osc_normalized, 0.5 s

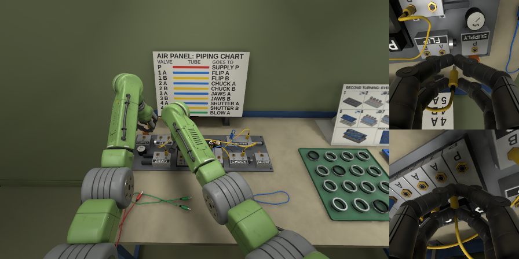R 640 37 86, 22 -11 -97, 44 90 0, 0, tips 19 -3 146, 18 7 146, -18 8 146, -18 -7 146. L 688 203 171, 27 -3 -96, 13 99 1, 0, tips 18 5 146, 18 -7 146, -18 -12 147, -18 11 147. Base. Head 0 46. Camera 110 1 744, 70 0 -72, 0 -100 0

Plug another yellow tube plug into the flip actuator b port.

[0.003, 0.000, 0.046, 0.000, 0.000, 0.000, 1.00, 0.001, -0.154, 0.081, 0.000, 0.176, 0.121, 0.000, 0.178, 0.123, 0.000, -0.192, 0.134, 0.000, 0.000, 0.000, 0.000, 0.000, 0.000, 1.00, 0.000, 0.000, 0.000, 0.000, 0.000, 0.000, 0.000, 0.000, 0.000, 0.000, 0.000, 0.000, 0.000, 0.000, 0.000, 0.000, 0.000]
